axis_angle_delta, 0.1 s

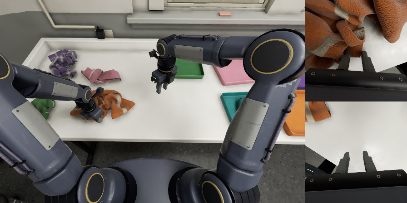R 473 -43 147, -6 6 -100, 68 -73 -8, 33. L 379 284 19, 1 1 -100, -55 -83 -2, 27. Base. Head 0 56. Camera 44 1 681, 56 0 -83, 0 -100 0

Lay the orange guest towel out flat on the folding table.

right position: 0.0 0.0 0.0
left position: 0.0 0.0 -0.3
base: 0.0 0.0 0.0
head: -0.1 0.0
